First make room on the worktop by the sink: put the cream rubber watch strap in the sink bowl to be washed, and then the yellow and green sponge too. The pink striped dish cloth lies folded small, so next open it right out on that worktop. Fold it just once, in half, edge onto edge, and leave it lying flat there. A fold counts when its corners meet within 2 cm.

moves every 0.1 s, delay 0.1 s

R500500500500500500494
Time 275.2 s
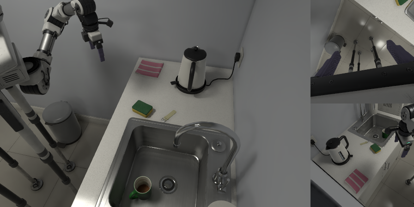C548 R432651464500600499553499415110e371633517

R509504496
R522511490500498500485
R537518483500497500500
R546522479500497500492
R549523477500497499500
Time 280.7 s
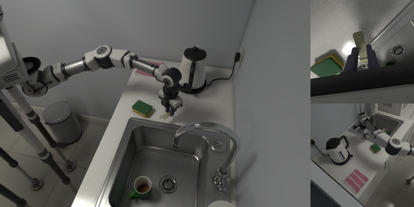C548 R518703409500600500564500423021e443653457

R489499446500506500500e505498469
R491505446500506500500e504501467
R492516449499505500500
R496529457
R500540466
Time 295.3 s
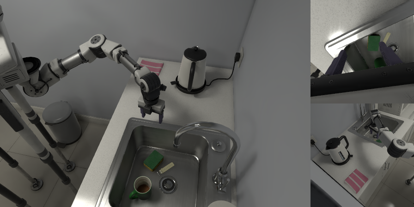C548 R497701407500600500593500464078e435644473

R498500540500480500500e488508529
R498499541500480500500
R498499541500480500500
R499499541500480500500
R498499541500480500500
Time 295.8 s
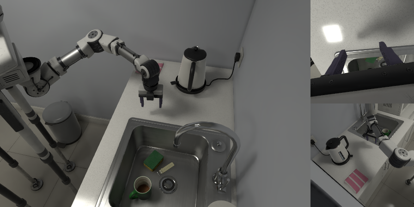C548 R496700428500600500600500498078e428645486

R498500541500480500500e483495520
R498499541500480500500
R498499540500480500503
R497499541500480500500
R498500541500480500500
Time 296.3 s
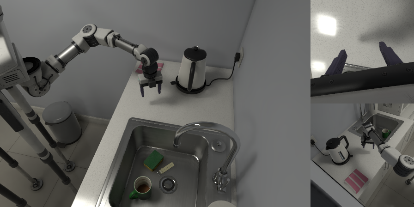C548 R495700448500600499595500533081e419644496

R498499541500480500496e484495514
R498499541500480501500
R498499541501480500500
R498500541501480500506
R498499541500480500500
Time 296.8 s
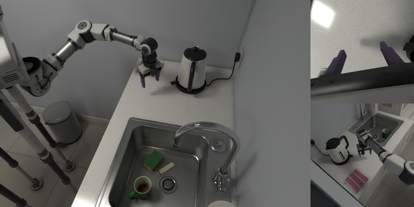C548 R495699468500600500578500563077e411643503

R498499541500480500500e487497509
R498499541500480500500e487496508
R498499540500480500500e489498507
R498500541500480500500e490500507
R498503543500483500500
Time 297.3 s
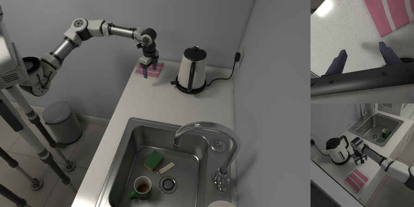C548 R494699489500600500551500586077e405642507

R498507547501487500500
R497515549500492500500
R497524549
R498529545e496517508
R499529536
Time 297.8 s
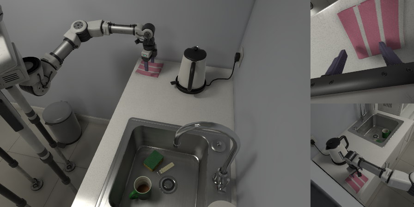C548 R493708512500600499540501592077e402649512

R499525524
R499522511
R500516503
R500509500
hold
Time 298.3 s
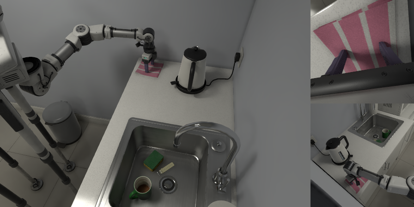C548 R492717518500600499540501592077e402654513

R500502500501500500497
R500502500501500500490
R500502500501500500497
R500502500500500500490
R500502500500500500506
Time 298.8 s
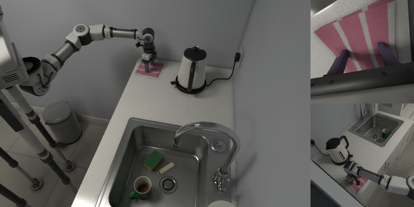C548 R492717518500600500540500592067e402654513

hold
hold
hold
hold
R500502492501506500500
R499502485501512500500
